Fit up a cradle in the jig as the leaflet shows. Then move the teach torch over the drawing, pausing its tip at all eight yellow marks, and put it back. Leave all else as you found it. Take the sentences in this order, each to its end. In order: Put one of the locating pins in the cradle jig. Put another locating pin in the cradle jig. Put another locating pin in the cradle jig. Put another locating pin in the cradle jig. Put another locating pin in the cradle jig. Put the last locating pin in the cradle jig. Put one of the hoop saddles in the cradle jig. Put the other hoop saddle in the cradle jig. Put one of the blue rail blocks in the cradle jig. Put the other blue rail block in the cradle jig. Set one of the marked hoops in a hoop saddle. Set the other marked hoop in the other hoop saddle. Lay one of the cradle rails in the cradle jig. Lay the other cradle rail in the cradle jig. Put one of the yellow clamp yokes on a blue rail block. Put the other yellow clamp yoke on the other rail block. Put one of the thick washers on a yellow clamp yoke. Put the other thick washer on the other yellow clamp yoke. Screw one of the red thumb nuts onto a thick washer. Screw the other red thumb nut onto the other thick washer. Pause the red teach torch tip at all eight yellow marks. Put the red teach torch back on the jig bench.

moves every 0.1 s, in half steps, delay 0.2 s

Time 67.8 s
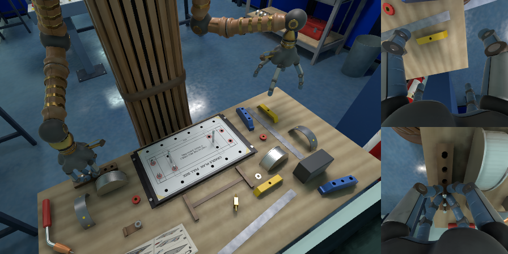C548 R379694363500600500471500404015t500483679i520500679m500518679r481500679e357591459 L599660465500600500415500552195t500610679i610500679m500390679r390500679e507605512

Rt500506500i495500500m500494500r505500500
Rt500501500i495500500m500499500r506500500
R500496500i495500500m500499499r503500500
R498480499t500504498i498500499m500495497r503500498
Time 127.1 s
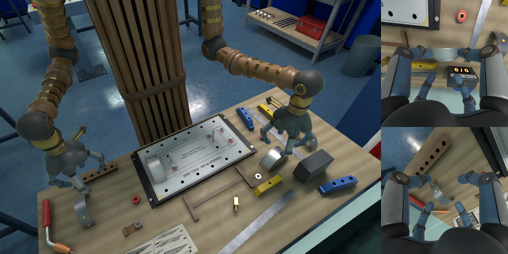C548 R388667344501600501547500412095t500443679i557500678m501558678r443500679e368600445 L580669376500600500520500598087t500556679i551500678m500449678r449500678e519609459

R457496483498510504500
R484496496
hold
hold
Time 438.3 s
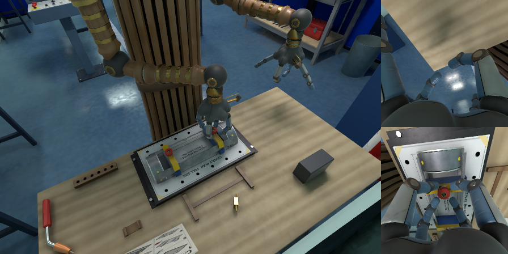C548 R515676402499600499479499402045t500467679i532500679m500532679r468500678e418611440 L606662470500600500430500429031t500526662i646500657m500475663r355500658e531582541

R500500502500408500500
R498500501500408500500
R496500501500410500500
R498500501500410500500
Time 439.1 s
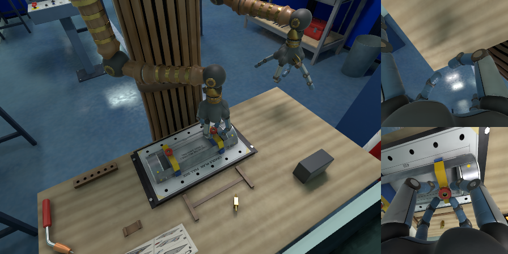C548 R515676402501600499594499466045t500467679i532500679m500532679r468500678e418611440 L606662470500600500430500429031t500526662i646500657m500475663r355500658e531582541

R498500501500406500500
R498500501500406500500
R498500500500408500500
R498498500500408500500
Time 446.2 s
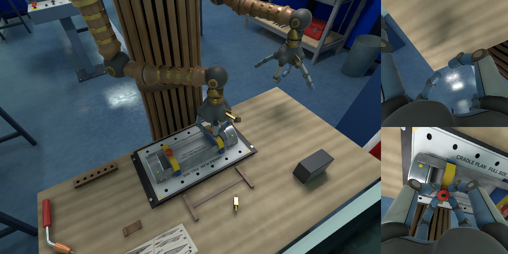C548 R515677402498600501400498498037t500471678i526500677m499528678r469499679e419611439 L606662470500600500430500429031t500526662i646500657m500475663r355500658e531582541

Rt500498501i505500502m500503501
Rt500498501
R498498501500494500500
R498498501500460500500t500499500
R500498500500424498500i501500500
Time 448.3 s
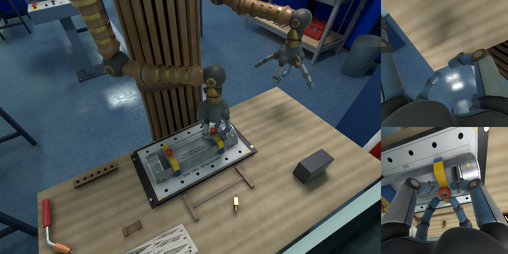C548 R515676402501600499593499463044t500468679i532500679m500532679r468500679e418611440 L606662470500600500430500429031t500526662i646500657m500475663r355500658e531582541

R500500500500406500500
R500500500500408500500
R498498500500408500500
R498498500500406500500
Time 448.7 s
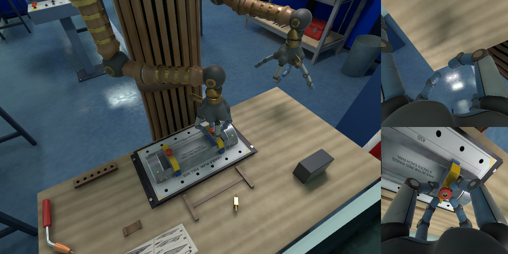C548 R515677402501600500594499534044t500468679i532500679m500532679r468500679e418611440 L606662470500600500430500429031t500526662i646500657m500475663r355500658e531582541

R498498500500406500500
R498498500500406500500
R498498500500406500500
R498500501500406500500
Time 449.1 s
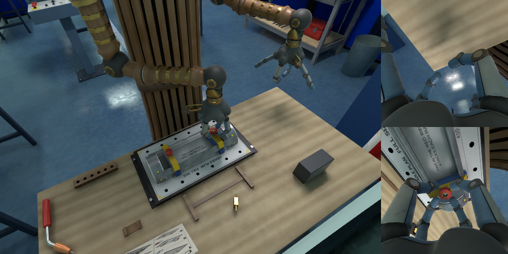C548 R515677402501600501547499588044t500468679i532500679m500532679r468500679e418611439 L606662470500600500430500429031t500526662i646500657m500475663r355500658e531582541

R498500501500408500500
R498498500500408500500
R496498499500406500500
R496500501500412498500
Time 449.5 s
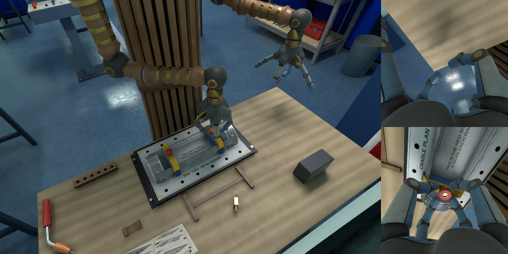C548 R515676402500600502477498597044t500468679i532500679m500532679r468500679e419611438 L606662470500600500430500429031t500526662i646500657m500475663r355500658e531582541

R498500501500448498500
R498498500500484500500
R498498500
hold
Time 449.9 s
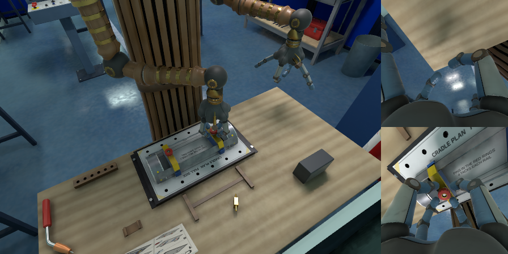C548 R515676402499600502432498573044t500468679i532500679m500532679r468500679e419611438 L606662470500600500430500429031t500526662i646500657m500475663r355500658e531582541

Rt500502500i498500500m500498500r502500500
R498500501t500508500i492500500m500492500r508500500
Rt500501500i498500500m500498500r502500500
Rt500506497i491500496m500491496r509500496
Rt500504500i496500500m500496500r504500500
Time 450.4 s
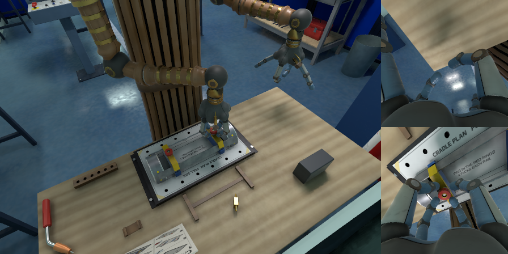C548 R515676402499600502432498573036t500473679i528500679m500528679r472500679e419611438 L606662470500600500430500429031t500526662i646500657m500475663r355500658e531582541

Rt500503501r498500501
Rt500498501i501500501m499500500r500501500
Rt500503497i492500495m499491495r509500495
Rt500509494i486500491m500484491r517500491
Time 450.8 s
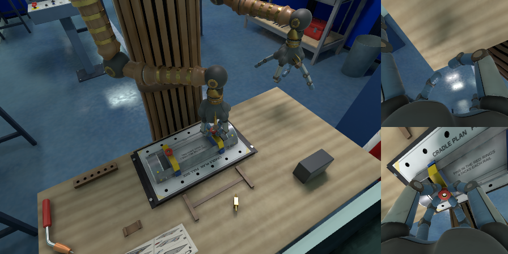C548 R515676402499600502432498573031t500475679i524500679m500526679r473500679e419611438 L606662470500600500430500429031t500526662i646500657m500475663r355500658e531582541

Rt500507496i489500494m500487494r514500494
Rm500488494
Rr512500494
R499498498498506500500
R499498498498540500500
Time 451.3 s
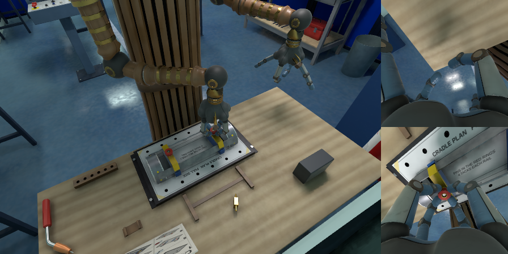C548 R515677402499600502432498573028t500476677i523500677m500524677r475500678e419611438 L606662470500600500430500429031t500526662i646500657m500475663r355500658e531582541

R497498497500576500500t500508496i487501493m499485492r515500492
R499498498500592500500t500509495i485501492m499483491r517500491
R499498498500596500500t500510495i484501491m499482490r518500490
R499498498500596500500
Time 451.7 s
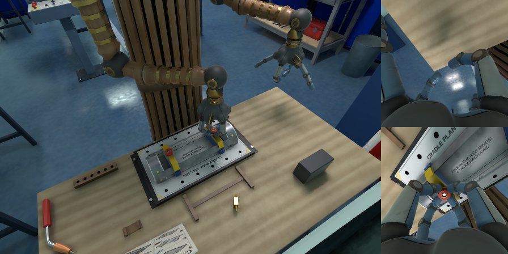C548 R515677402500600502457498590028t500476677i522500677m501524677r475500677e418611439 L606662470500600500430500429031t500526662i646500657m500475663r355500658e531582541

R499498498500596500500
R499498498498596500500
R499498498498594500500
R499498498500594500500
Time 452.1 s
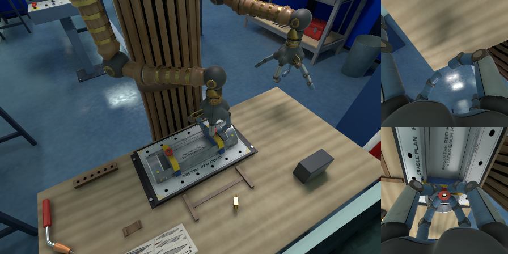C548 R515677402501600502537498593027t500477677i523500677m501524677r476500677e418611439 L606662470500600500430500429031t500526662i646500657m500475663r355500658e531582541

R499498496500596500500
R499498496500596500500
R499498496500596500500
R499498496498596500500
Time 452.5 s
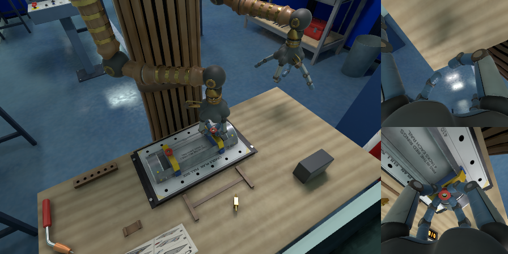C548 R515677402501600501589499545027t500477677i523500677m501524677r476500677e418611440 L606662470500600500430500429031t500526662i646500657m500475663r355500658e531582541

R499498496498594500500
R499498496500592500500
R499498496500592500500
R497498495500592500500
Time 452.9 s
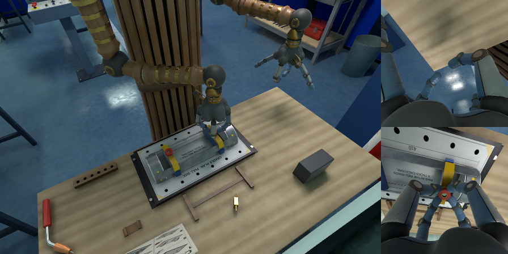C548 R515677402501600499599499483027t500477677i523499677m501524677r476500677e418611440 L606662470500600500430500429031t500526662i646500657m500475663r355500658e531582541

R497496495498592500500i483502491m497483491
R497496495498592500500
R497498495500594500500
R495498495500594500500
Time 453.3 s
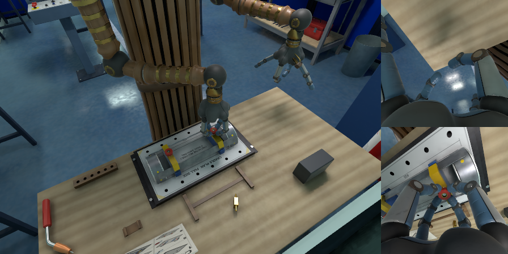C548 R515677402500600499565499424027t500476677i523499677m501523677r476500677e418611440 L606662470500600500430500429031t500526662i646500657m500475663r355500658e531582541

R495498495498594500500
R495498495498596500500
R495498497500596500500
R495498497500596500500
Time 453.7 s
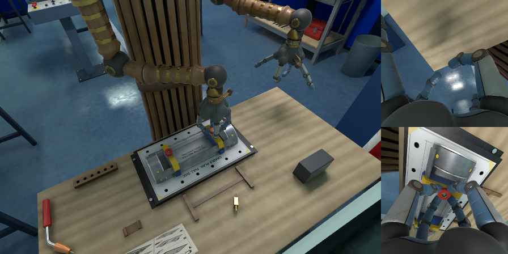C548 R515677402499600499499499400027t500476677i523499677m501523677r476499677e418611440 L606662470500600500430500429031t500526662i646500657m500475663r355500658e531582541

R495498497500596500500
R497498497500594500500
R497498497500594500500
R497498497500596502500
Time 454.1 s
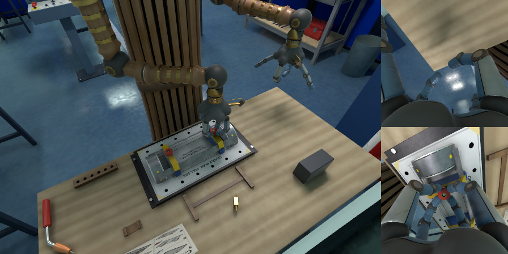C548 R515677402499600500426499433027t500476677i522499677m500523677r475499677e419611439 L606662470500600500430500429031t500526662i646500657m500475663r355500658e531582541

R497498497500592502500
R497498497500558500500
R496498499500520500500
hold
